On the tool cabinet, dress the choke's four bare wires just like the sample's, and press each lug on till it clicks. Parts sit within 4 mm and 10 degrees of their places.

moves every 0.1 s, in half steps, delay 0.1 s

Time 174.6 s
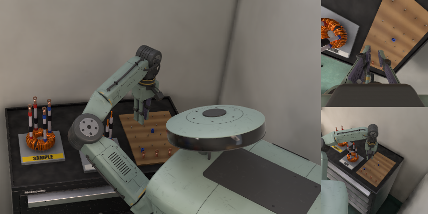C535 R512789647500600499573500568021e466754572

R550542565502494501500e538510557
R537532548e527510540
R523522533503498499500
R511514518
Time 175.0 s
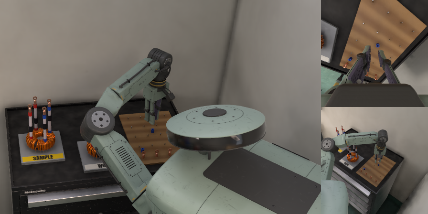C535 R521797659499600499570501571021e473757584

R507508511
hold
hold
hold
R500518500
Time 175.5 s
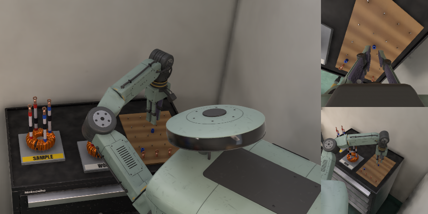C535 R522798661500600500570500571021e475758587

R500536500
R498546499
R498548499
R500538500500498500500
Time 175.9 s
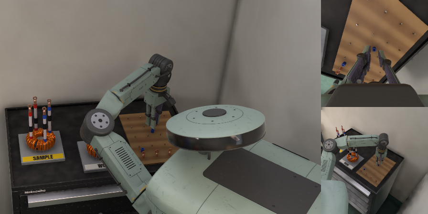C535 R522804661500600500570500571021e473761587

R500526500e496506499
R501512498
R501504498
hold
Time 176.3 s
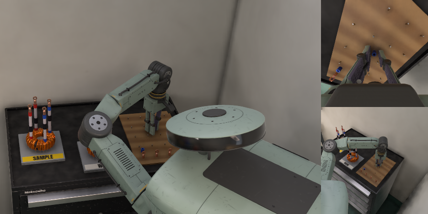C535 R522810661500600500569500572021e472763587

R499500502500500500479
hold
R500500500
hold
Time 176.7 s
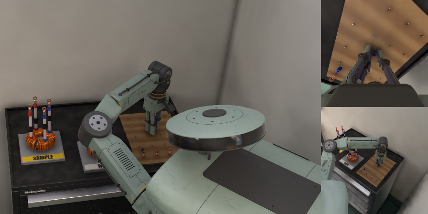C535 R522810661500600500569500572014e472763587

hold
hold
hold
hold
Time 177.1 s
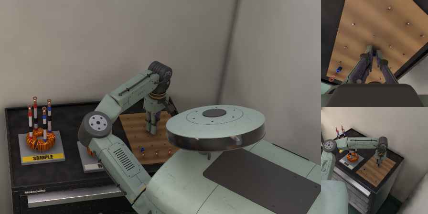C535 R522810661500600500569500572009e472763587

hold
hold
R497476495
R491448489
R478430472500504500500
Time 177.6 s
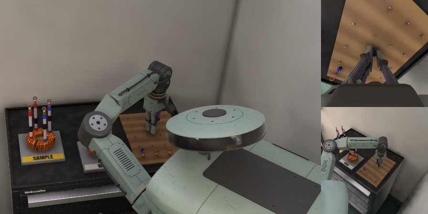C535 R522809660500600500570500572009e472762586

R465426454500508500500e482466454
R452432442500508500500e473468441
R448438436498508499500e470476437
R444442435498508499500
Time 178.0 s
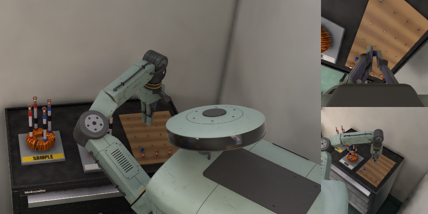C535 R515794652500600501572499569009e468756577

R443444437497508501500
R441442436497508501500
R444442439498508499500e482486441
R445442437498508499500
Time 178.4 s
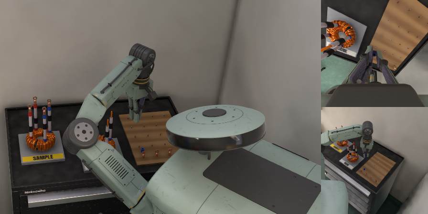C535 R503781637500600501576500564009e462753564

R441442436497508501500
R435452441497508501500e491488440
R434466451498508499500e497480434
R443480462500506500500e498482442
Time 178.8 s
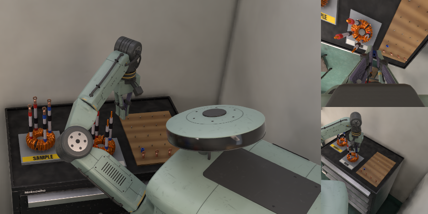C535 R491769624500600501580500560009e459751551

R460494476499504502500e497492463
R473500487e498498480
R481500494e499498489
hold
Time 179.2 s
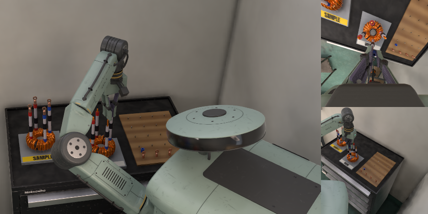C535 R482767618500600500582500557009e459749542

R498500499500500500500
hold
hold
R502506501
R502512501
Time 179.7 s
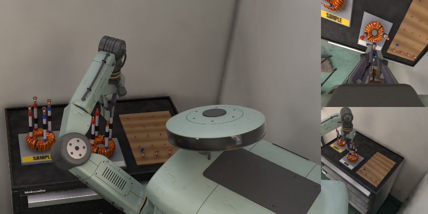C535 R480767617500600500582500557009e459749541

R500516500
R501516498
R501510498
R500504500
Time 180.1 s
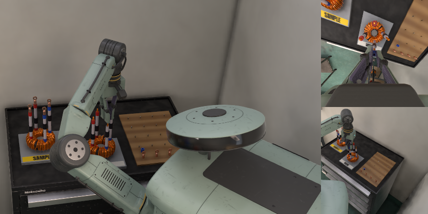C535 R480770617500600500582500557009e458750540

hold
hold
R500512500
R500522500
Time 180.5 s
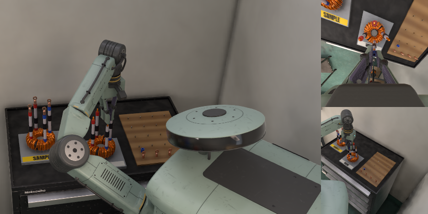C535 R480770617500600500582500557009e458750540

R498524499
R498518499500500500515
hold
R500502500
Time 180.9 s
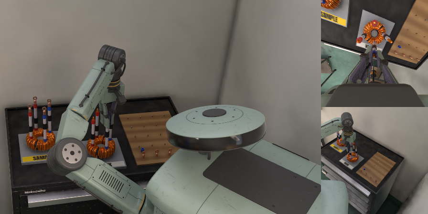C535 R480775617500600500582500557012e456753540

hold
hold
hold
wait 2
R500476500
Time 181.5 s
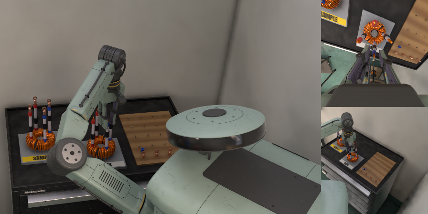C535 R480775617500600500582500557024e456753540

R506454496e516476503
R531454483500504500500e518472497
R558472477500510500500e515478494
R568510491500512500500
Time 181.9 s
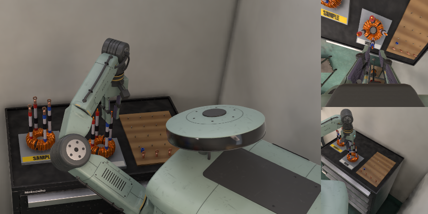C535 R485767615500600500583500555024e459749540

R568546512500514500500
R563570527499514497500
R556574535499514497500
R552576539501514498500
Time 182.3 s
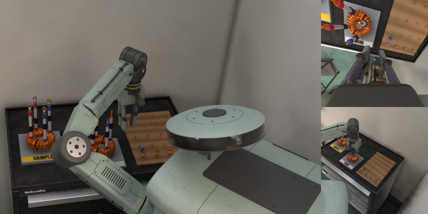C535 R498777618500600500588500547024e459749544

R550576540502512501500
R547570537500510500500e496536558
R544560534501510498500e495544559
R532544523501508498500
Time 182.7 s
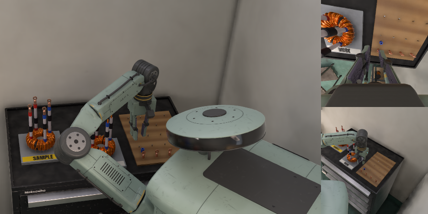C535 R508791626499600500592501540024e458755555

R521528513
R510514508502502501500
R507508504
hold
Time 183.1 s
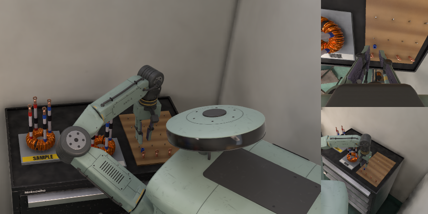C535 R513798630499600500593501536024e458759562

R500502500
hold
hold
R499518502
R499536502
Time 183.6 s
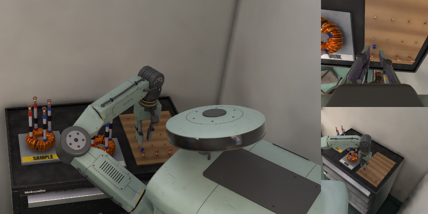C535 R513799630499600500593500536024e458760562

R500546500
R500546500
R500536500
R500524500
